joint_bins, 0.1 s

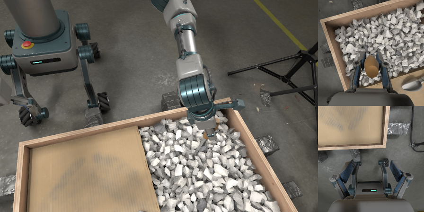R joints 87 20 -71 102 -121 101 -106, 521 -28 482, 0 0 -100, 0 -100 0, 96. L joints 87 47 -63 61 41 -75 -91, 691 533 439, 17 44 -88, 95 -32 2, 28. Torso joints 21. Camera 884 248 981, -50 22 -83, 29 95 8

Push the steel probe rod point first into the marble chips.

128 128 128 128 128 128 128 255 126 132 127 134 129 134 119 0 128
